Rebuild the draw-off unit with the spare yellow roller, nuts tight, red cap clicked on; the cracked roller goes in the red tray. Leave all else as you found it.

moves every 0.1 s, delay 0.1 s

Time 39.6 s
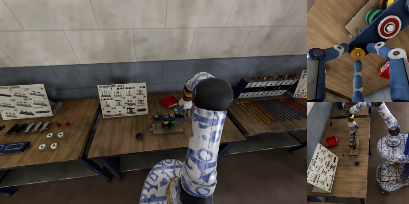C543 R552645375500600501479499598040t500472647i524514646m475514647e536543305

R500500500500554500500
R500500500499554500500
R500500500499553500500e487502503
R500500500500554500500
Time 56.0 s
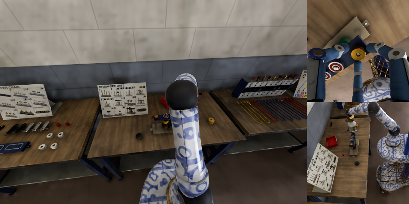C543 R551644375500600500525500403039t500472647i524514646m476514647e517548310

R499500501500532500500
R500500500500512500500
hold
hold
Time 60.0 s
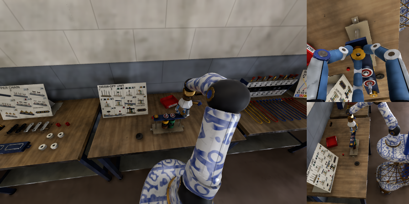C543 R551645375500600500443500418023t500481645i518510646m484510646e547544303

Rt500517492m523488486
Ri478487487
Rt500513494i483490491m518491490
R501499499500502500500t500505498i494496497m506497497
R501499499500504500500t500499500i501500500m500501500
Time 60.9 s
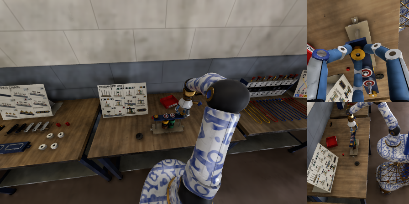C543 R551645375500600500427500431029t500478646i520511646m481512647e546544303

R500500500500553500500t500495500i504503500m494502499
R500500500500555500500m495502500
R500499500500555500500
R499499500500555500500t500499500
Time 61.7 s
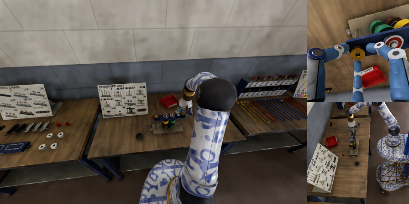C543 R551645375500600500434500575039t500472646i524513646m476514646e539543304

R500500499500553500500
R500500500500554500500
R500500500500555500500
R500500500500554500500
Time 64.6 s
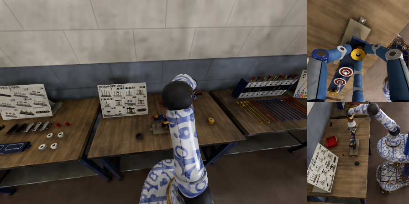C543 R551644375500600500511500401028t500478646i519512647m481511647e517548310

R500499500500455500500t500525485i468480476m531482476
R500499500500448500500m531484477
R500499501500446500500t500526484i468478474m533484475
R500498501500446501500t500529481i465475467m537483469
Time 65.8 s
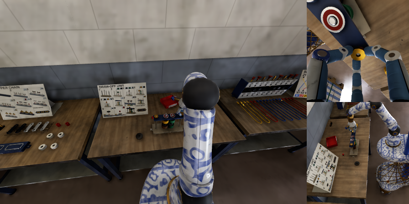C543 R552645375501600500571499570022t500481644i515513645m483506645e532544306

R499498501500446500500i463470461m542484463
R499498501500447500500
R499498500500446500500
R499498500500446500500i462470460
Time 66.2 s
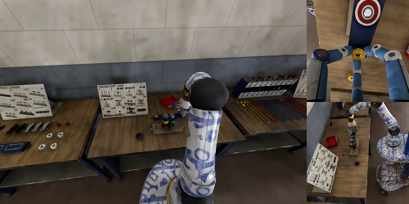C543 R552645375501600500500500600022t500481644i516512645m484507645e536543305

R498498500500446501500
R498498500500445501500
R498500499500446500500i460471459m539483465
R498500498500447500500i458473458m536482468
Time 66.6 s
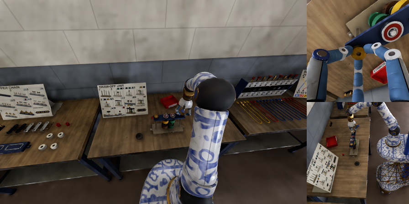C543 R552644376500600501429499571022t500481644i521509646m488510643e540543304

R498500498500446500500m533480471
R497500497499446500500t500530479i451487458m522471476
R496499495499446500500t500527482i450494463m513469482
R497499496499446501500t501524485i475507488m502465489
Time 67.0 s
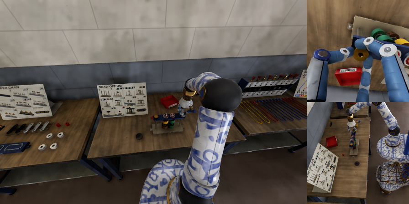C543 R552644376500600501400500499021t500485642i510483633m508520635e543543303

R497500496499447501500t500519489i480511494m503474491
R497501496499447500500t500515492i485514499m496478497
R498501495499450500500t500510494i491517502m490482502
R498501496499468500500t500506497i496520506m484486506
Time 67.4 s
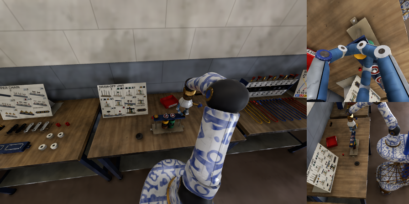C543 R552644376500600500430500429022t500483645i510483635m509518635e548544303

Rt500516490i484514497m499478495
R498502498500498501500t500528480i471504482m520469472
Rt500533476i466500475m528466460
Rt500532477i467500477m526467465
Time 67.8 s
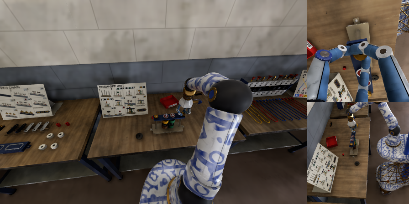C543 R552644376500600501445501416020t500484644i510485635m503520638e548544303

Rt500533479i468503481m517468478
Rt500529483i472506489m495483504
R500499501t500522488i478509494m489486508
Rt500516491i483511498m482489511
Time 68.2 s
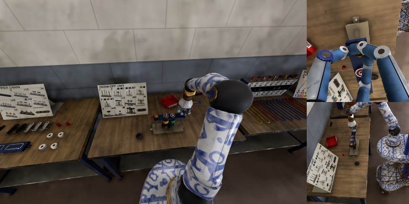C543 R551644375499600500445500417021t500485647i510484637m518513631e548544303

R500498500t500511493i491516502m477492512
R499498500t500505497i498520507m472493514
R499498500t500503498i500519507m478489509
Rt500506500i495513506m495492503
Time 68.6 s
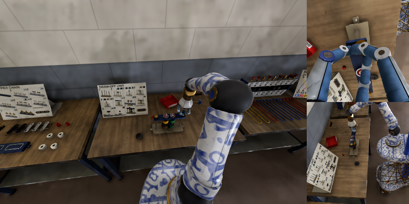C543 R552643376500600500445500417008t500488645i510490639m497509643e548543302

R498501499t500499501i505512507m494500502
Rt500493501i511517507m490504502
R501499500500500500500t500491500i509510502
Ri507509501
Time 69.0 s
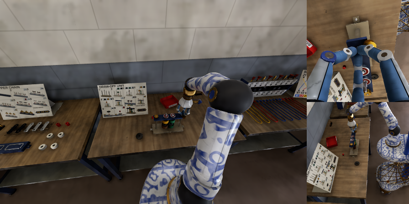C543 R551643375499600500445500417013t500485647i514504646m488507646e548543302

Ri503508501
Ri500503500m499501500
Ri499500500
hold
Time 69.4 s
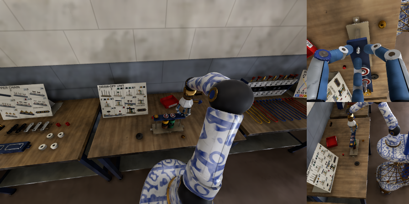C543 R552643375499600500445500417025t500481646i519512647m483510647e548543302

hold
Ri499499500
hold
hold
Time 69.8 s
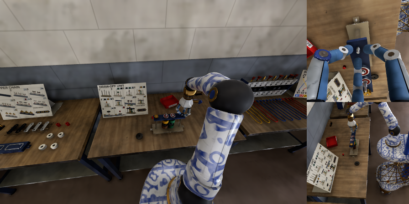C543 R552643375499600500445500417024t500480646i518510647m483510647e548543302

hold
hold
hold
hold
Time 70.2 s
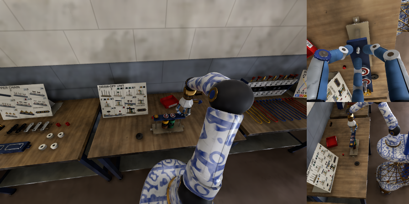C543 R552643375499600500445500417023t500480646i517510647m483510647e548543302

hold
hold
hold
hold
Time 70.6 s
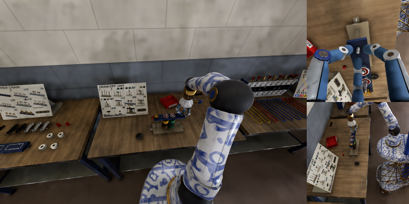C543 R552643375499600500445500417023t500480646i517510647m483510647e548543302

hold
hold
hold
R500491500t500494500i505503500m495503500
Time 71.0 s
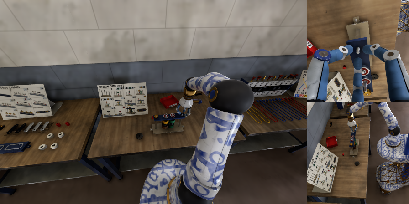C543 R552643375499600500445500417023t500480646i517510647m483510647e548543302

R499481500500502500500t500489500i510506500m490506500
R497474499500509500500
R493472499500519500500t500493500
R489479499500530500500
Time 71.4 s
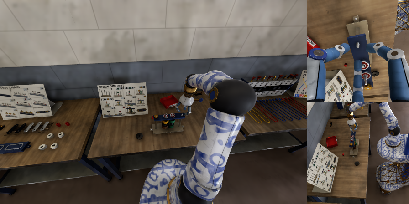C543 R551634375500600500437500422043t500471646i525515647m475515647e546541299

R486488499499538500500t500499500
R486496499499541500500
R486499498499542500500
R485500498500543500500
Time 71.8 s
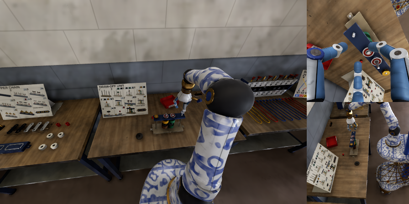C543 R545630375500600500406500467046t500469647i527516647m473516647e541540297

R485500498500542500500
R485500498500542500500
R485500498500542501500
R485500498500542501500
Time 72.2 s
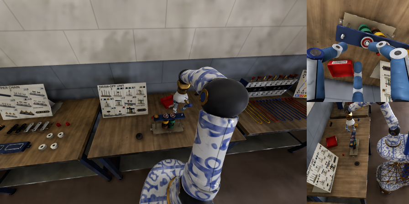C543 R539630374500600501404500528046t500469647i527516647m473516647e538539297

R486500499499543500500
R485500499499542500500
R485501498500542500500
R486500498500542500500
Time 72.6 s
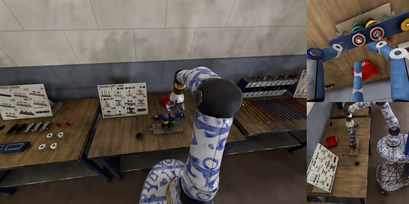C543 R533630373500600500439500579046t500469647i527516647m473516647e534539296

R486500498500542500500
R485500498500543500500
R485500498500542501500
R485500498500542501500
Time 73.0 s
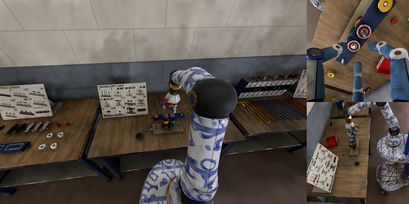C543 R526630372500600500497500600046t500469647i527516647m473516647e531539296

R486501498499543500500
R485500498499543500500
R485500499500542500500
R486500498500542500500
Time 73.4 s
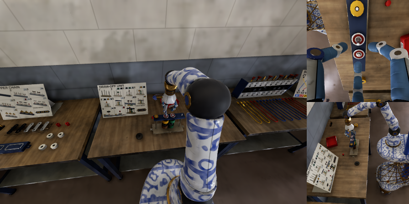C543 R520630371500600500556500583046t500469647i527516647m473516647e527539296

R485500498500543500500
R485500498500543500500
R486500498500543500500
R486500498500542500500
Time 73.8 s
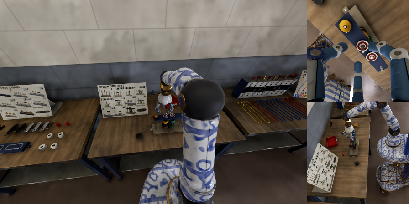C543 R514631371500600500594500534046t500469647i527516647m473516647e524539295

R485500498500542500500
R485501498500542500500
R486501498500542500500
R487504499500540500500
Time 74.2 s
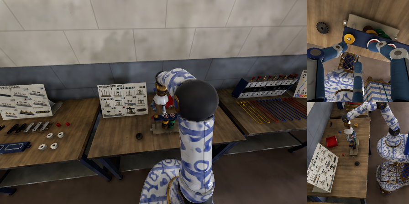C543 R508631370500600500596500473046t500469647i527516647m473516647e521539295

R487508499500536500500
R491515499500525500500
R495520499500515500500
R498520500500507500500
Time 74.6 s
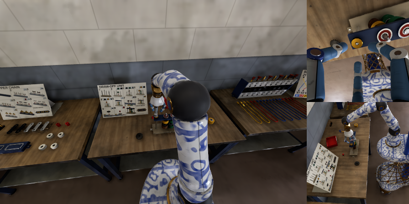C543 R503636370500600500575500434046t500469647i527516647m473516647e517541297

R499517500
R500510499
hold
hold
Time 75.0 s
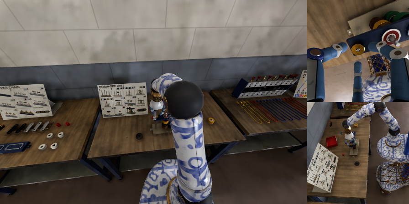C543 R503642369500600500572500431046t500469647i527516647m473516647e516541298

hold
R500491500t500497500i502501500m498501500
R501481500t500492500i507504500m493504500
R504470500t500486500i512507500m488507500
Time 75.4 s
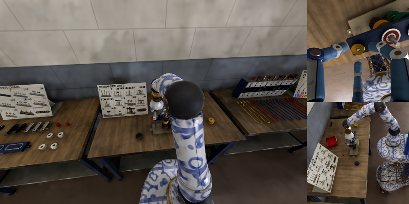C543 R503639369500600500573500431048t500468647i528516647m472516647e517541296

R510464500500502500500t500483500i515509500m485509500
R525469499500505499500t500482500i516509500m483509500
R541480498501507497500t500482500i517510500m483510500
R549491499501508497500t500482500i517510500m483510500
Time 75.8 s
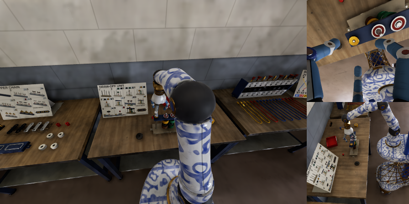C543 R510626369501600501569500428087t500448647i544525647m456525647e521538291

R553496499502509497500t500482500i517510500m483510500
R554498499502509497500t500482500i517509499m484509499
R553498498502509497500i514508499m486508499
R554498497502510496500t500490499
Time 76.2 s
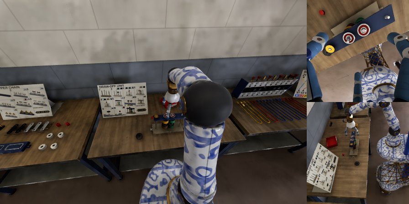C543 R533624369505600503559500420133t500425647i564537647m436537647e527536289

R553499496502509496500t500495500
R553499494502509497500
R553499492502509497500
R552499490503509497500
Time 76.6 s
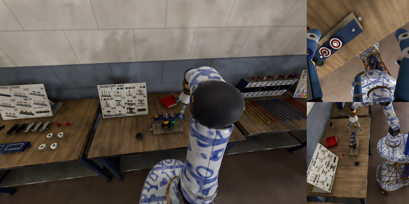C543 R555624367509599505548500412142t500418647i571541646m429541646e531536288

R551500487503509497500
R551500484503509497500
R550501482503509497500
R550501480503509497500
